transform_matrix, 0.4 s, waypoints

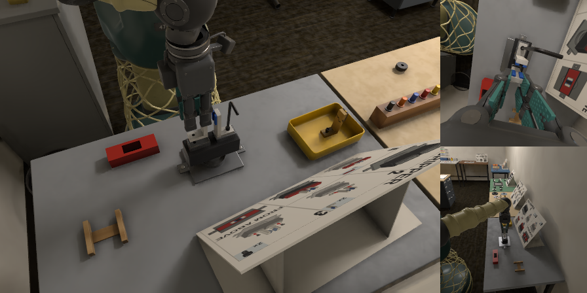R 688 -19 166, 0 0 -100, 100 8 0, 19. Camera 1069 -88 601, -55 17 -81, 30 96 0
matrix: -0.083 0.997 0.000 0.688 0.997 0.083 -0.002 -0.019 -0.002 -0.001 -1.000 0.166; gripper: 0.019

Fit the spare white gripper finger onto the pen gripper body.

matrix: -0.096 0.995 -0.003 0.690 0.995 0.096 -0.001 -0.019 -0.001 -0.003 -1.000 0.157; gripper: 0.000
